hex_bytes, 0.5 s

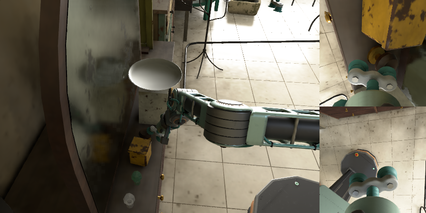R 416 389 925, -11 99 -12, -6 11 99, 40. L -15 797 679, -44 87 21, -78 -49 38, 0. Camera 858, 0 69 73, 100 0 0

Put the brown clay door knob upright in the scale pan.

80080080080080080000080C7EB88B800800800FFF
